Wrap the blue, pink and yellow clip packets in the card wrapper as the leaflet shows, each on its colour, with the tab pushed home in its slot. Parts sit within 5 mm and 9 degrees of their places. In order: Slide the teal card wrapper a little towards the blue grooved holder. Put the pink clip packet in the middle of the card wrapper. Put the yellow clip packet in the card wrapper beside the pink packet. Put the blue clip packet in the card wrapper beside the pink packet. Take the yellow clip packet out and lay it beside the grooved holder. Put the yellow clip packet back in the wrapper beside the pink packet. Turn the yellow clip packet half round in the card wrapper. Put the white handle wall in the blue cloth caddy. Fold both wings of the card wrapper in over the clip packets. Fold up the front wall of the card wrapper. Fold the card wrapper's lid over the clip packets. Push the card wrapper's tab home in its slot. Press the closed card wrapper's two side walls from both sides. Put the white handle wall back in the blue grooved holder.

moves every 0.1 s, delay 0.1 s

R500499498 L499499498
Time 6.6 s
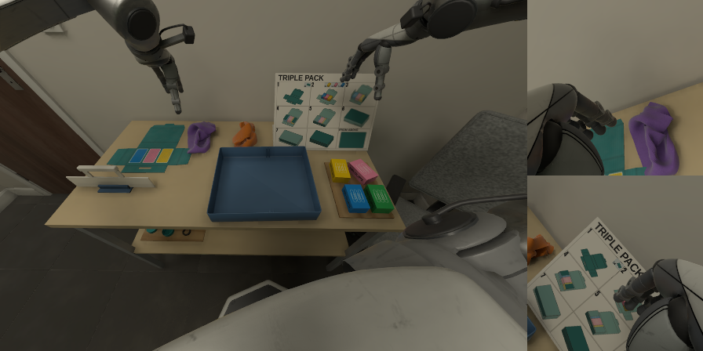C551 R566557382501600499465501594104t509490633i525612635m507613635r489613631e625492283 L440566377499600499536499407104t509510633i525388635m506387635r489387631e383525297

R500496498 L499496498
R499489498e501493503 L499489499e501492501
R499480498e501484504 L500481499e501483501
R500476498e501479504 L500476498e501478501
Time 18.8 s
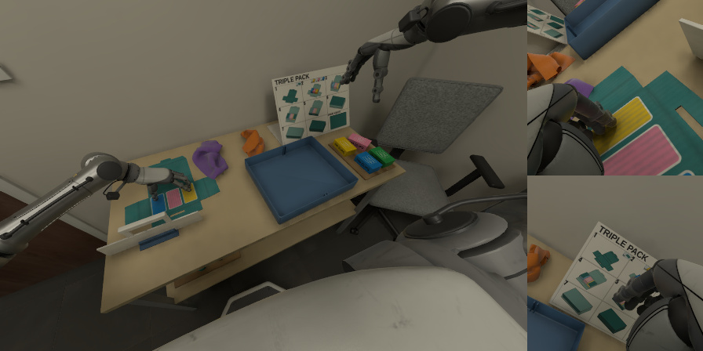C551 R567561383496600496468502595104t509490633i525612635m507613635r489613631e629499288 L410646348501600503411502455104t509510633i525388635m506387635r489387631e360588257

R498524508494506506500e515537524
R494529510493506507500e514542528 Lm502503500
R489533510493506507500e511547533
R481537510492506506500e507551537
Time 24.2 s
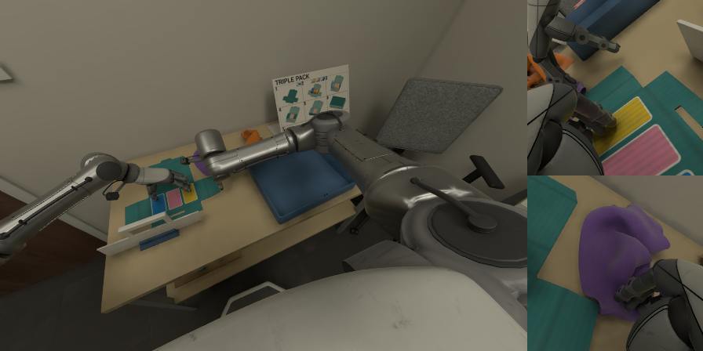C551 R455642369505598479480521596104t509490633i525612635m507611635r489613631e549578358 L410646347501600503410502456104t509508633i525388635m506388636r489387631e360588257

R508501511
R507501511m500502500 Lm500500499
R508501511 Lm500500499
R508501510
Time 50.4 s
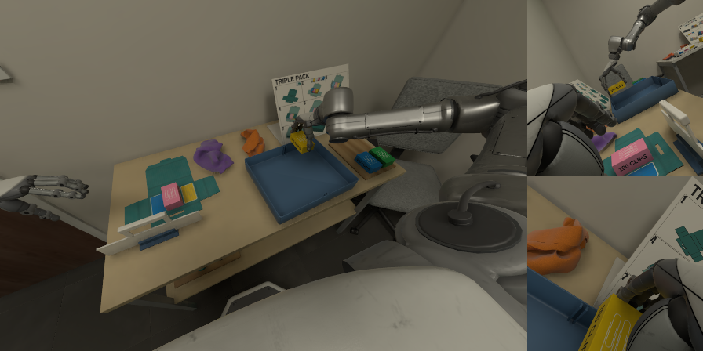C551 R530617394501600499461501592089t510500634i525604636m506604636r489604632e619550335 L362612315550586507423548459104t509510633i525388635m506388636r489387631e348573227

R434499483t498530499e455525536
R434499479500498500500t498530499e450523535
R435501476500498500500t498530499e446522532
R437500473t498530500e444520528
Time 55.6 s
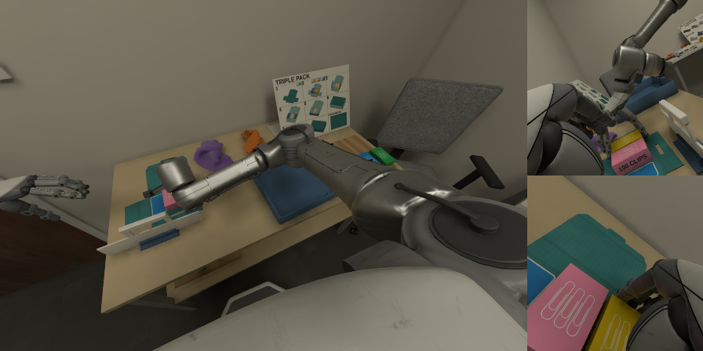C551 R426642353500600500455500589102t509492633i525610636m507611636r489611632e526585351 L363612314550586507423549459104t509510633i525388635m506388636r489387631e349573226

Rt500499500r500501500
hold
hold
hold
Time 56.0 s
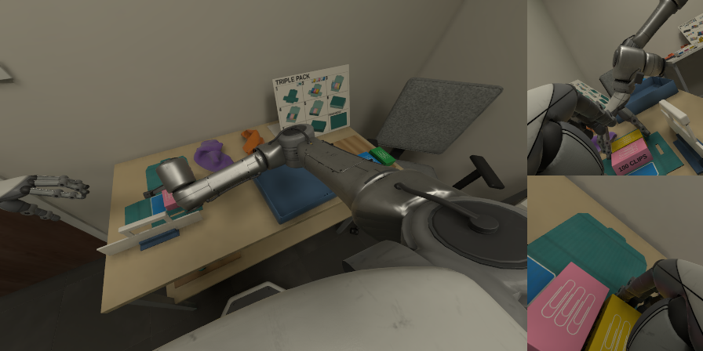C551 R426642353500600500455500589104t509490633i525613635m507612636r489613631e526585351 L363612314550586507423549459104t509510633i525388635m506388636r489387631e349573226

R501494499
R500484499
R505472499499500499500
R517461502e511479511
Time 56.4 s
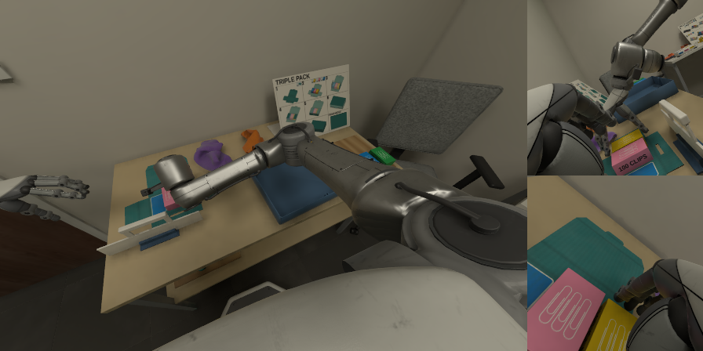C551 R427636353501600499455501590104t509490633i525613635m507612636r489613631e526582352 L363612314550586507423549459104t509510633i525388635m506388636r489387631e349573226

R531458506500500500500e526476515
R546460511e541478516
R557470515e553483513
R562483520e561488509
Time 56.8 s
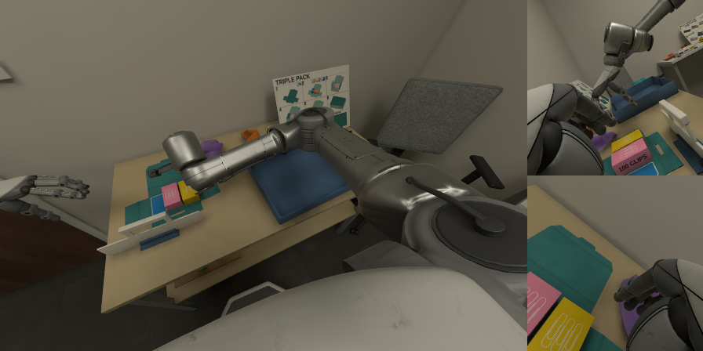C551 R444620357500600500455500589104t509490633i525613635m507612636r489613631e543574358 L363612314551586507423549459104t509510633i525388635m506388636r489387631e349573226

R563492524e564490504
R563497528e566491499
R562498532499501499500e566489493
R561499536e563487489
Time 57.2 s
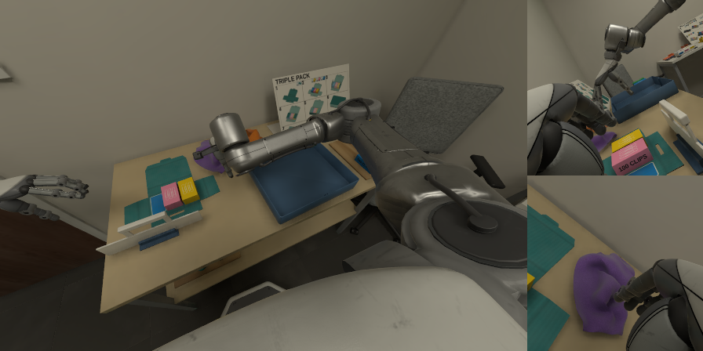C551 R470618369500600499456501590104t509490633i525613635m507612636r489613631e571569358 L362612314551586507423549459104t509510633i525388635m506388636r489387631e349573226

R559499536e560485486
R560501533e557485482
R562499529e556482478
R565498525501501500500e554480474
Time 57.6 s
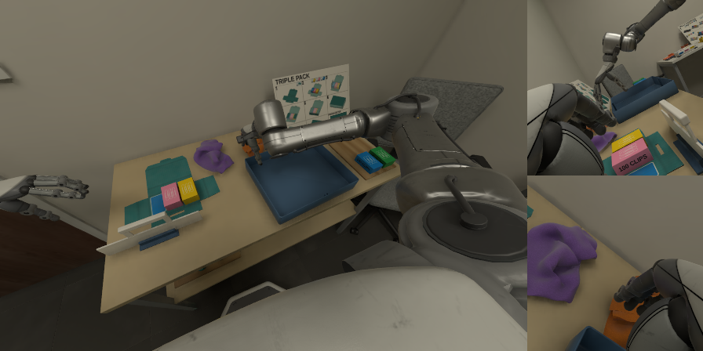C551 R495618383501600499456501590104t509490633i525613635m507612636r489613631e596562350 L362612314550586507423549459104t509510633i525388635m506388636r489387631e349573226

R567499521e552479470
R567498518500501500500e548477467
R567498513e544475466
R568498508e542472462
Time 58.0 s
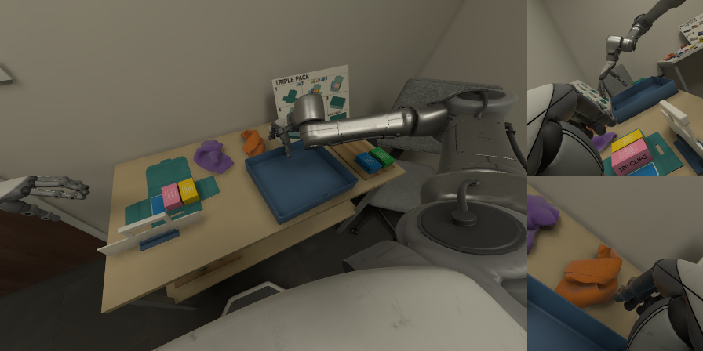C551 R522618391501600499457501590104t509490633i525613635m507612636r489613631e617553336 L362613314550586507423549459104t509510633i525388635m506388636r489387631e348574227

R568499502e538471459
R569496498e533466457
R569498493500501500500e527465457
R567497490
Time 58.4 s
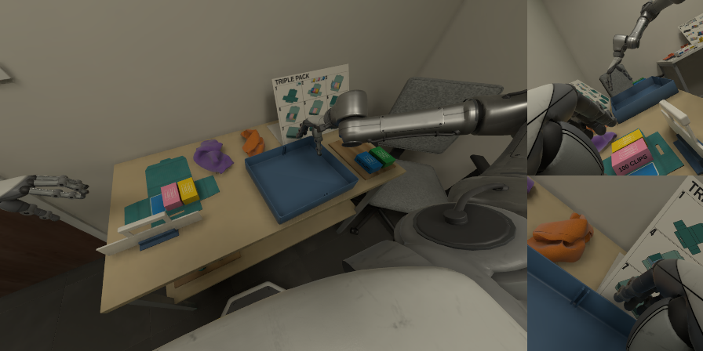C551 R551617391501600500457501590104t509490633i525613635m507612636r489613631e632538317 L362612314550586507423549459104t509510633i525388635m506388636r489387631e348573227

R567498487
R567499484
R567498485
R568498490499501500500
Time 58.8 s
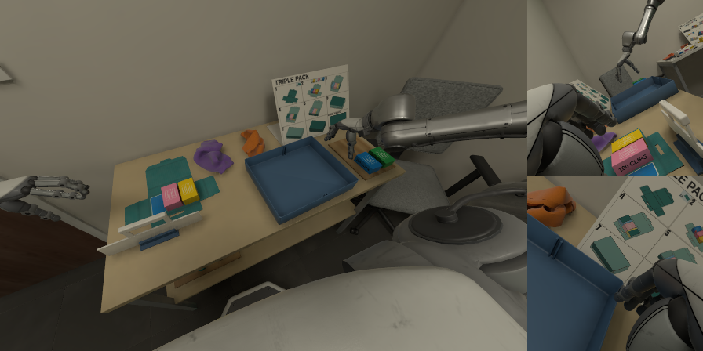C551 R579617385501600500457500590104t509490633i525613635m507612636r489613631e637522299 L362612315550586507423549459104t509510633i525388635m506388636r489387631e348574227

R566498497
R561499504
R555499507500501499500
R543498507
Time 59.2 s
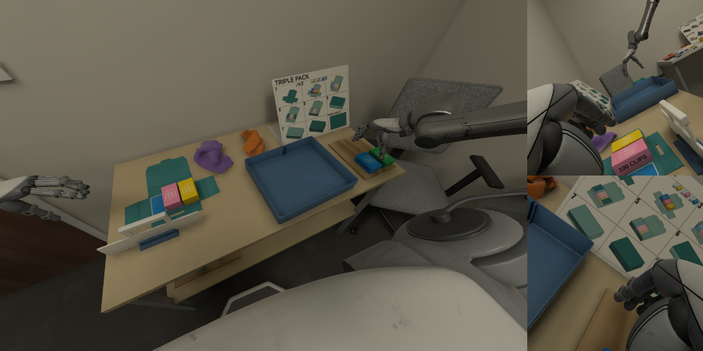C551 R606616386500600500458500591104t509490633i525613635m507612636r489613631e637514293 L362612315550586507423549459104t509510633i525388635m506388636r489387631e348574227

R531498505
R516498502
hold
hold
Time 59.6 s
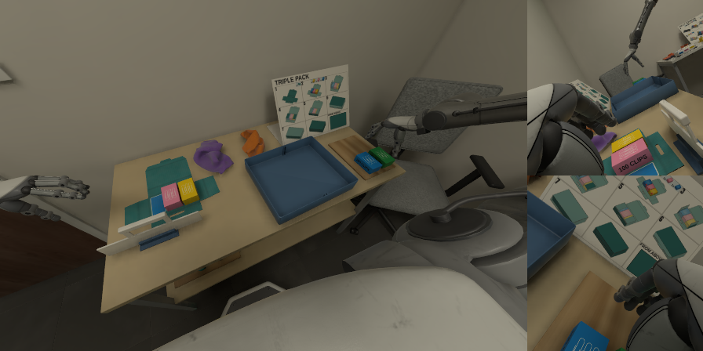C551 R614616387501600500458501591104t509490633i525613635m507612636r489613631e636514293 L362612315550586507423549459104t509510633i525388635m506388636r489387631e348574227

hold
hold
hold
R499500498
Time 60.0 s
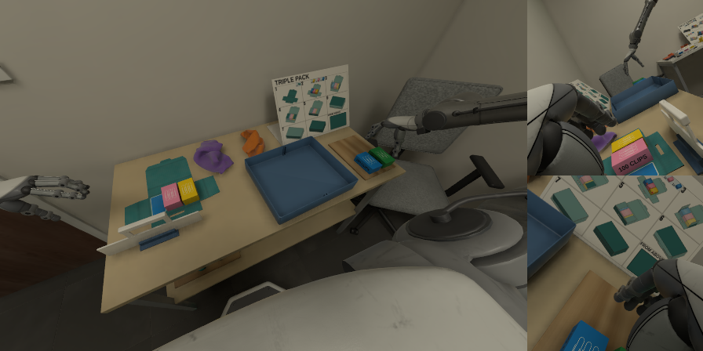C551 R614616387501600499458501591104t509490633i525613635m507612636r489613631e637514293 L362612315550586507423549459104t509510633i525388635m506388636r489387631e348574227

hold
hold
R500500499
R499509500
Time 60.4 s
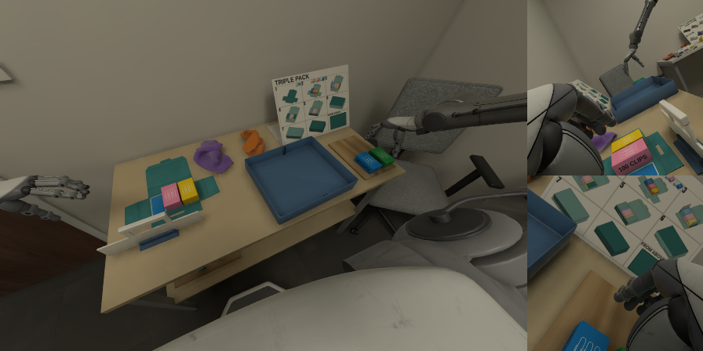C551 R614616387501600499458501591104t509490633i525613635m507612636r489613631e637514293 L362612315550586507423549459104t509510633i525388635m506388636r489387631e348574227

R499520502500499501500
R498532504
R499538505
R499535503
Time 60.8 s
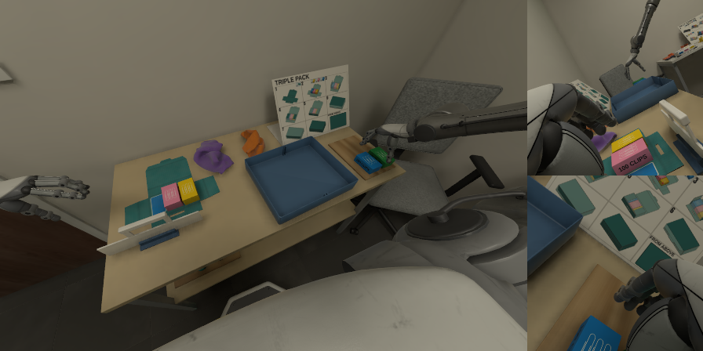C551 R613629389500600499458501591104t509490633i525613635m507612636r489613631e638522299 L362612315550586507423549459104t509510633i525388635m506388636r489387631e348574227

R500529501501500500500
R501523499
R500519498
R500511499
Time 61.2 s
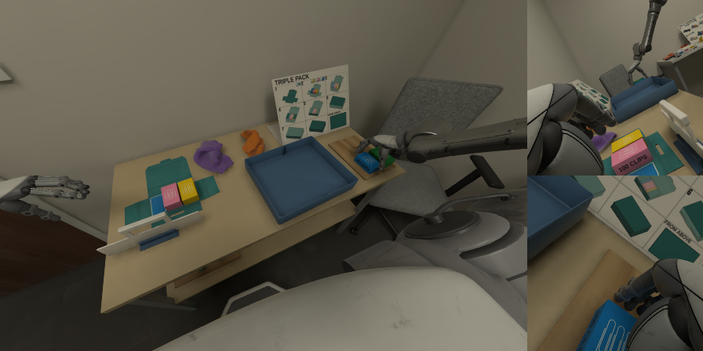C551 R612640389500600499457501590104t509490633i525613635m507612636r489613631e638530302 L362612315550586507423549459104t509510633i525388635m506388636r489387631e348574227

R500503499501500500500
R500499499
R500499499
hold
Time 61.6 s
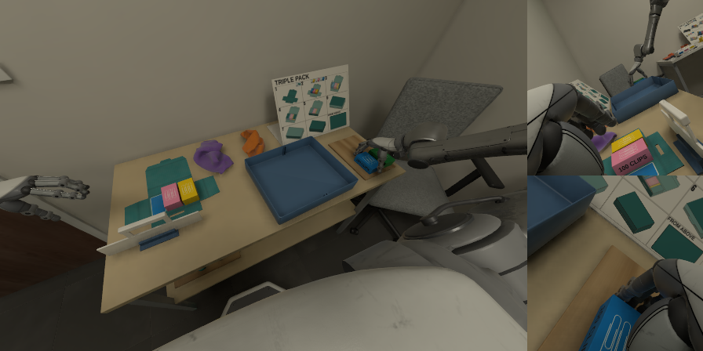C551 R613641389500600499457501590104t509490633i525613635m507612636r489613631e639531302 L362612315550586507423549459104t509510633i525388635m506388636r489387631e348574227

hold
Rt501504501i500498501m500499500r500499500
Rt501507501i500495501m500495500r500495500
Ri500492501m500492500r500492500
Rt500499500i500490500m500490500r500490500
Rt500510502i500497501m500501500r500497500
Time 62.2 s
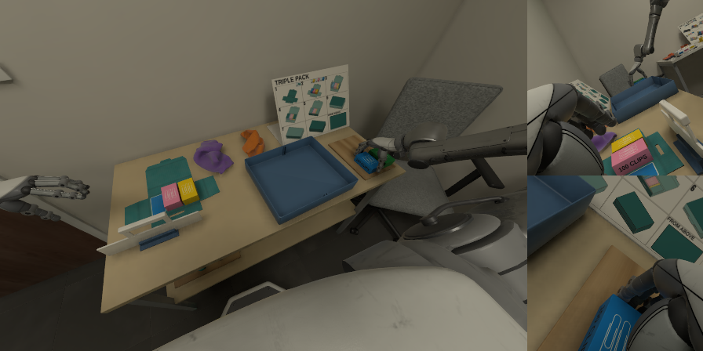C551 R613641389500600499457501590094t510495634i525606636m507606636r489606631e639531302 L362612315550586507423549459104t509510633i525388635m506388636r489387631e348574227

Rt501525502i500494502m500500501
Rt501537501i499489503m500496500
Rt500530500i499483503r500494501
Rt500528499i499479502m500491499r500492501
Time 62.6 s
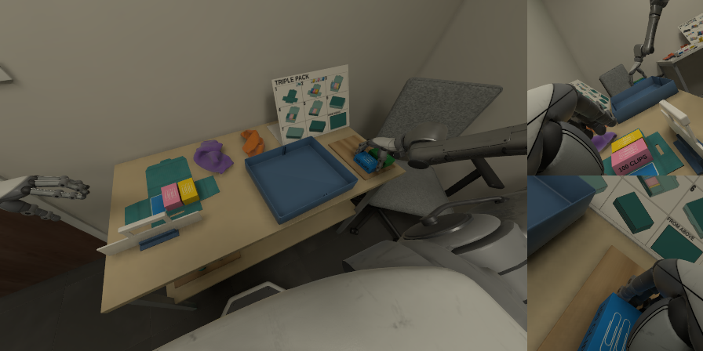C551 R613640389500600500457500590090t510501635i525608636m507606636r489606631e639531302 L362612315550586507423549459104t509510633i525388635m506388636r489387631e348574227

Rt500528499
R500498499t500529500m500493500
R500487498t500530500i499485502
R499474498t500531500
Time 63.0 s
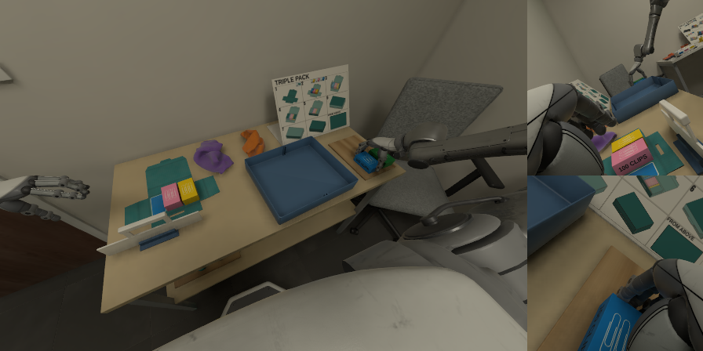C551 R613640389500600500457501591089t510500634i525604636m507605636r489604632e639530301 L362612315550586507423549459104t509510633i525388635m506388636r489387631e348574227

R496460498t500531500
R488453496t500530500i499484502
R470456492t500530500e498480485
R454466489t499530500
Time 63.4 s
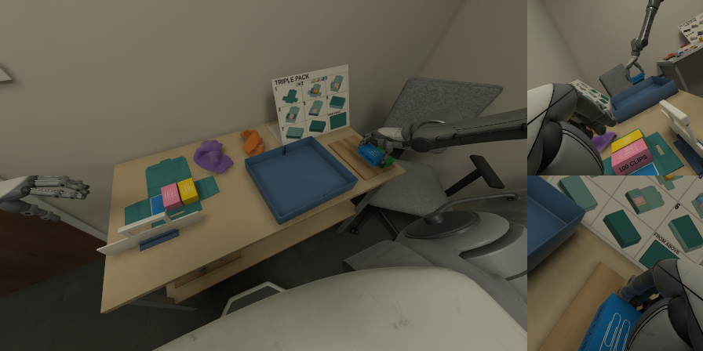C551 R610624389500600500458500591089t510500635i525604636m507605636r489604632e637519296 L362612315550586507423549459104t509510633i525388635m506388636r489387631e348574227

R441481488t499530500
R435495489t499530500
R433500497500499501500t499530500
R434500505t499530500
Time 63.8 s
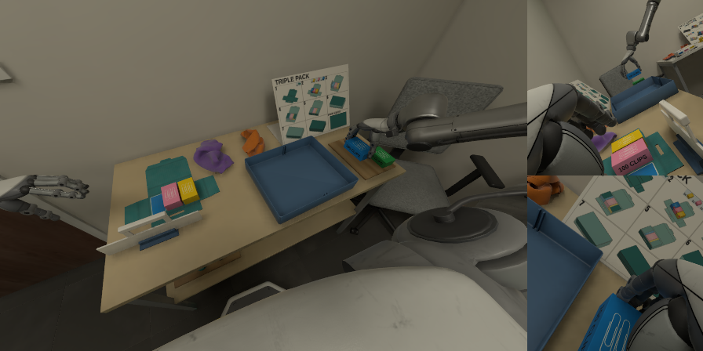C551 R585617385501600499458501591089t510500635i525604636m507605636r489604632e637522299 L362612315550586507423549459104t509510633i525388635m506388636r489387631e348573227

R435499511t499530500
R435499513t499530500e487536543
R435499512t499530500e481536546
R434499509t499530500e475536547
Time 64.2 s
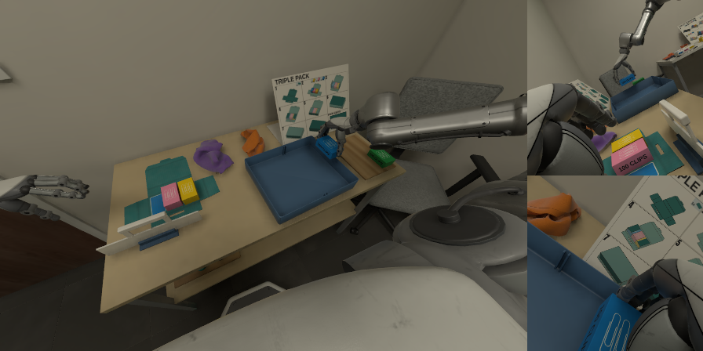C551 R553617390501600499457501590089t510500635i525604636m507605636r489604632e632536316 L362612315550586507423548459104t509510633i525388635m506388636r489387631e348573227

R434499504t499530500e470535546
R433499500t498530500e467534545
R434499495501499500500t498530500e462531542
R435500491t498530500e457529540
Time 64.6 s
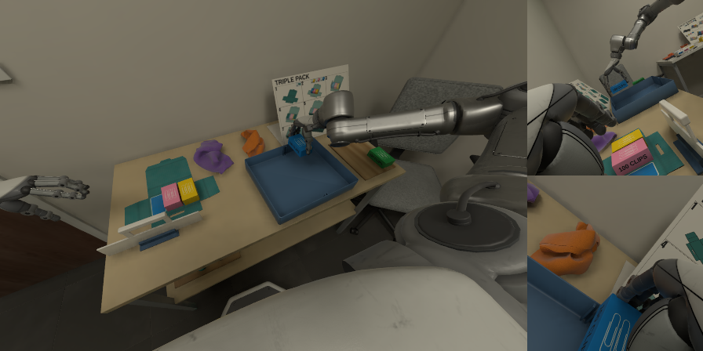C551 R528618391500600499457501590089t510500635i525604636m507605636r489604632e619551334 L362613314550586507423548459104t509510633i525388635m506388636r489387631e348574227

R436500487t498530500e454527537
R436498484t498530500e451524534
R437499479t498530500e447523531
R438499474500499501500t498530500e444520527
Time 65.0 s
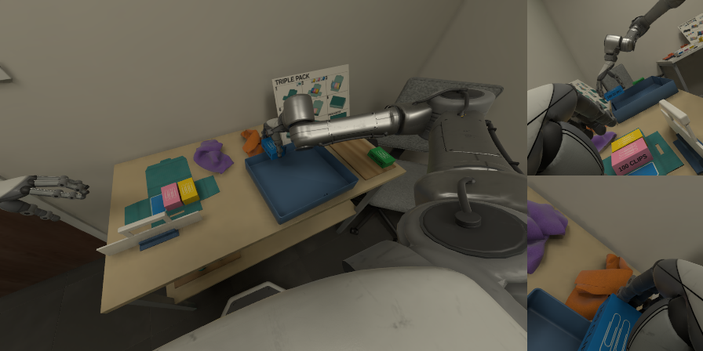C551 R501618386501600500456501590089t510500635i525604636m507605636r489604632e599561349 L362612314550586507423549459104t509510633i525388635m506388636r489387631e349573226

R441500469t498530500e443519523
R443499466t498530500e441517519
R445499464t498530500e439515516
R446499462t498530500e437513512
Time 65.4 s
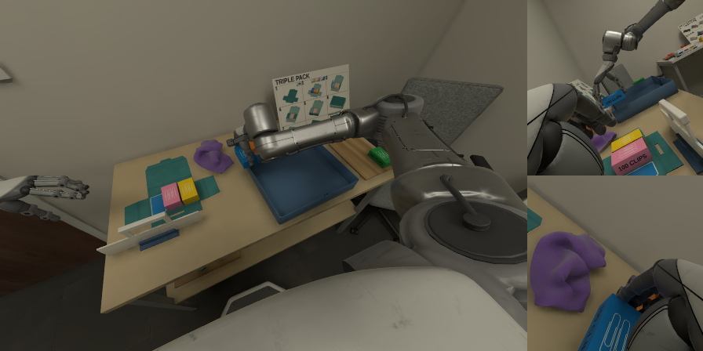C551 R476618373500600499456501590089t510500635i525604636m507605636r489604632e574568357 L362612314550586507423549459104t509510633i525388635m506388636r489387631e349574226

R448501460t497530500e436513507
R448499459500499500500t497530500e434511502
R446500462t497530500e433509498
R444500467t497530500e432506494
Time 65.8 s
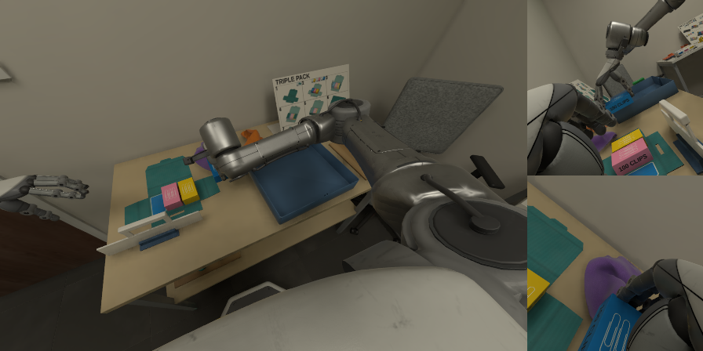C551 R453618356501600499455501590089t510500635i525604636m507605636r489604632e547572359 L362612314550586507423549459104t509510633i525388635m506388636r489387631e349573226

R441499474t497530500e433502490
R439500479t497530500e435501485
R439505483t497530500e439502480
R440512484t497530500e442504476
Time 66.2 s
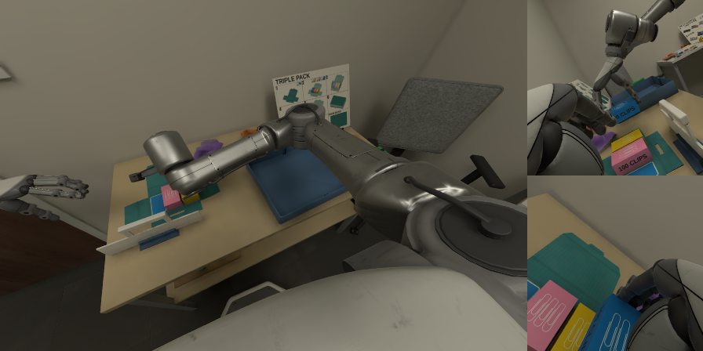C551 R427619346501600499455501589089t510500635i525604636m507605636r489604632e520573353 L363612314550586507423549459104t509510633i525388635m506388636r489387631e349573226

R442519485t497530500e446507473
R448523487t497530500e453509471
R460519491t496530500e464508475
R474513494t496530500e476505481
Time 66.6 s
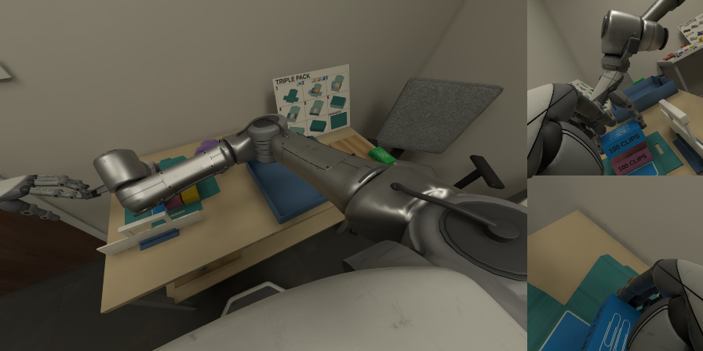C551 R401629340502600499455502589089t510500635i525604636m507605636r489604632e500575342 L363612315550586507423549459104t509510633i525388635m506388636r489387631e350573226

R488507497t496530500e488504490
Rt496530499
Rt496530499r501494500
Rt496530499
